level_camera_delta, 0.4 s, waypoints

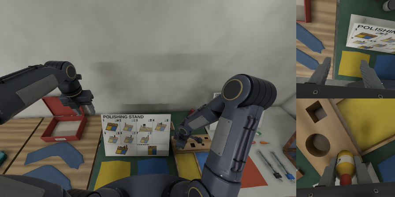R 198 731 307, 0 100 0, -36 0 -93, 31. L -297 430 336, 0 100 0, 100 0 7, 55. Base. Camera 812, 0 71 71, 100 0 0

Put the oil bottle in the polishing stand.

R500510500500500500494 L500500500500500500500 B500500500
